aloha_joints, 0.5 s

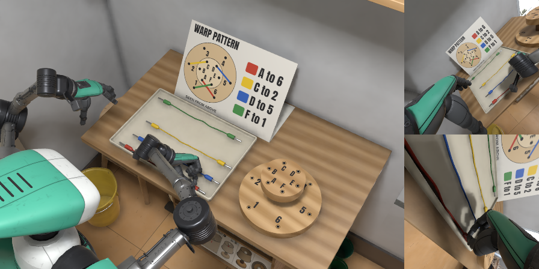R joints 110 7 -105 88 -118 99 -126, 534 -21 30, -10 -67 -74, 95 15 -27, 0, tips 15 43 121, 17 54 122, 7 44 69, -10 40 61, -21 40 55. L joints 80 63 -18 130 80 -115 49, 418 255 275, 0 0 -100, -100 0 0, 96, tips 15 12 123, 21 -106 124, 4 -106 125, -13 -107 122, -28 -104 102. Torso joints 157. Base. Camera 60 -647 1356, 38 45 -80, 72 -69 -5
[1.391, 1.102, -0.321, 2.276, 1.388, -2.001, 0.857, 1.00, 0.015, 0.012, 0.123, 0.021, -0.106, 0.124, 0.004, -0.106, 0.125, -0.013, -0.107, 0.122, -0.028, -0.104, 0.102, 1.919, 0.114, -1.836, 1.528, -2.060, 1.722, -2.204, 0.00, 0.015, 0.043, 0.121, 0.017, 0.054, 0.122, 0.007, 0.044, 0.069, -0.010, 0.040, 0.061, -0.021, 0.040, 0.055, 0.157, 0.000, 0.000, 0.000]

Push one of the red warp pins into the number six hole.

[1.393, 1.100, -0.323, 2.275, 1.388, -2.003, 0.858, 1.00, 0.015, 0.012, 0.123, 0.021, -0.106, 0.124, 0.004, -0.106, 0.125, -0.013, -0.107, 0.122, -0.028, -0.104, 0.102, 1.914, 0.117, -1.837, 1.529, -2.055, 1.722, -2.206, 0.00, 0.016, 0.040, 0.122, 0.016, 0.055, 0.124, 0.007, 0.045, 0.065, -0.011, 0.042, 0.058, -0.021, 0.041, 0.053, 0.157, 0.000, 0.000, 0.000]
